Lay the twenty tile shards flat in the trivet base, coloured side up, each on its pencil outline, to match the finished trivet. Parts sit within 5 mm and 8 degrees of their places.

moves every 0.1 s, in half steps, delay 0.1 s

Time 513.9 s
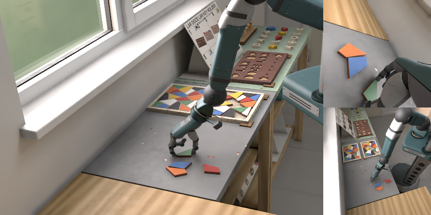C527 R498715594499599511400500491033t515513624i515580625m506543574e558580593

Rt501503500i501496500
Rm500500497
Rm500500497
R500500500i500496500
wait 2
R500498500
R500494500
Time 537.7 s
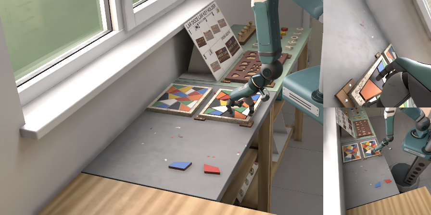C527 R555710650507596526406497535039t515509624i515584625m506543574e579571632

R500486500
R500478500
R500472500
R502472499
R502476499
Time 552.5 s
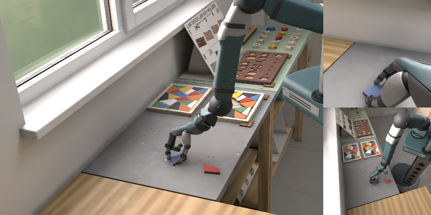C527 R491715585468584455422504563017t515524624i515569625m507543574e554586592

R501500502
hold
Ri500500501
Rt500493500i500507501
Rt500483500i500516500
R500498500i500513500
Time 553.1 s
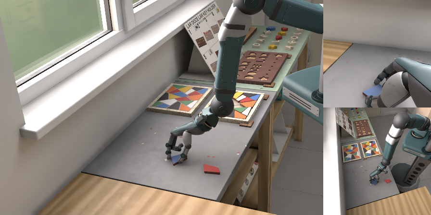C527 R491715585466583455423504564021t515522624i515573626m507543574e554587592

R500494500t500491500
R501490502t500498500
R501488502
R500486500
R500488500506494498500
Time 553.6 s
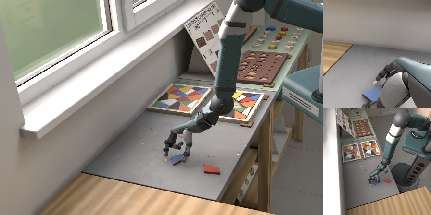C527 R491712586466583455423504564038t515510624i515583626m507543574e555585592

R500494500510490494500
R500498500515486490500
R500496500519480489500
R501496502521476487500
R501498502521476487500
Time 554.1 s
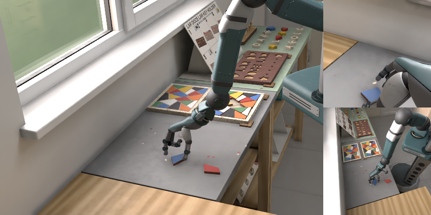C527 R491711586479590462415502553038t515510624i515583626m507543574e557582592

R500498500521476490500
R502498499522474492500
R502498499520474493500
R502498499520474493500
R502498499520472496500
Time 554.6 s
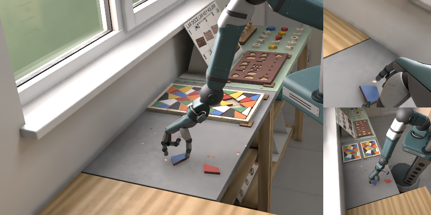C527 R492711586494597478405501532038t515510624i515583626m507543574e558580592

R502500499520472496500
R502500499520472496500
R502500499520472499500
R502500499518472500500
R504502499520472501500
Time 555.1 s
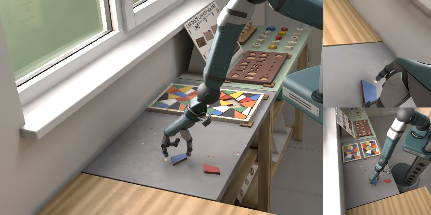C527 R493711587500600497400501506038t515510624i515583626m507543574e558579591

R504502499520474501500
R504502499518474503500
R503500497515478503500
R503500497511484501500
R502500499506492500500
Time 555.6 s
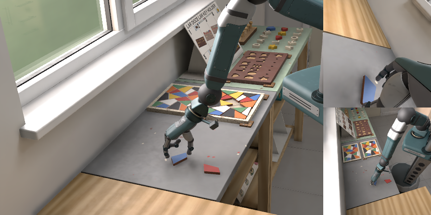C527 R494712587498599513401500483038t515510624i515583626m507543574e558579589

hold
hold
R501502502
R503506500501498502500
R503510500
R502510499
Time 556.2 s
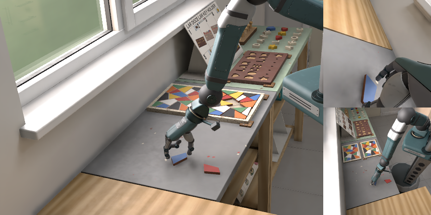C527 R494713587496599515402500480038t515510624i515583626m507543574e558579589

R500508500
R500508500
R500506500
hold
R500502500
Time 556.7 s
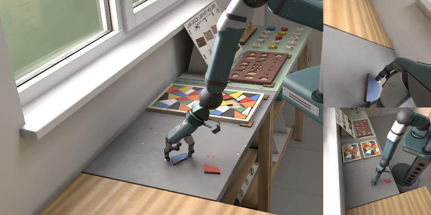C527 R494715587496599515402499480038t515510624i515583626m507543574e557581589

hold
R500504500
R500500500
Rt500501500
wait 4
Rt500505500i500497500
hold
Ri500497500
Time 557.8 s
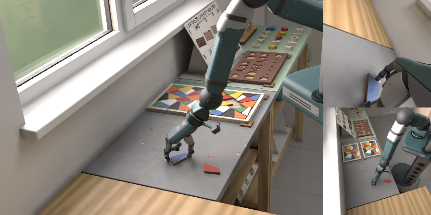C527 R494715587496599515402500480036t515511624i515582626m507543574e557581589

Rt500504500i500495500
Rt500504500
Rt501500500i500500499
Rt500502500i500498500m500500498
Rm500500497
Rt500504500i500496500
Rm500500497
